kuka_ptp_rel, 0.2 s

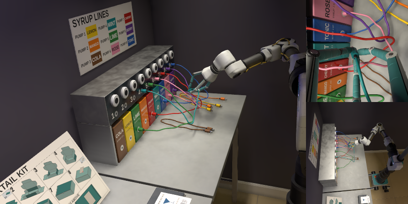R joints 101 81 -105 136 41 -71 -88, 595 -388 1039, 69 -17 -70, -61 39 -69, 10, tips 0 -19 198, 6 3 197, -8 3 197. Torso joints 344. Base. Camera 129 1101 1681, 40 -82 -41, -91 -39 -10

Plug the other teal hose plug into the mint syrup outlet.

PTP_REL {A1 -5.95, A2 -3.85, A3 -4.22, A4 -9.32, A5 -19.43, A6 11.73, A7 1.82}
GRIP(23.4)
